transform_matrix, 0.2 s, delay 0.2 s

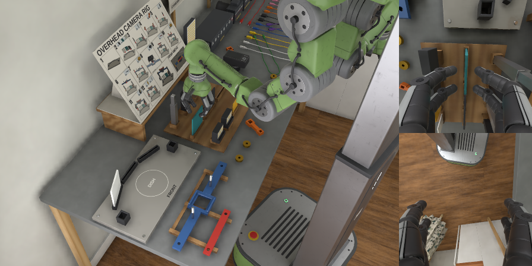R 84 -368 191, 0 0 -100, 98 17 0, 126, tips 18 -74 147, 18 74 147, -18 74 147, -18 -74 147. L 450 168 116, 0 0 -100, 95 31 -1, 28, tips 18 22 147, 18 -22 147, -18 -22 147, -18 22 146. Base. Camera -277 937 1133, 46 -50 -73, -73 -69 0
right matrix: -0.174 0.985 -0.004 0.084 0.985 0.174 0.000 -0.368 0.001 -0.004 -1.000 0.191; gripper: 0.126; thumb: 0.018 -0.074 0.147; index: 0.018 0.074 0.147; middle: -0.018 0.074 0.147; ring: -0.018 -0.074 0.147
left matrix: -0.312 0.950 -0.005 0.450 0.950 0.312 -0.002 0.168 0.000 -0.005 -1.000 0.116; gripper: 0.028; thumb: 0.018 0.022 0.147; index: 0.018 -0.022 0.147; middle: -0.018 -0.022 0.147; ring: -0.018 0.022 0.146
base: 0.000 0.000 0.000

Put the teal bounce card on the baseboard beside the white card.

right matrix: -0.174 0.985 -0.005 0.084 0.985 0.174 -0.001 -0.369 0.000 -0.005 -1.000 0.191
left matrix: -0.312 0.950 -0.002 0.451 0.950 0.312 -0.002 0.168 -0.001 -0.003 -1.000 0.087; gripper: 0.017; thumb: 0.018 0.016 0.147; index: 0.018 -0.017 0.147; middle: -0.018 -0.017 0.147; ring: -0.018 0.018 0.146
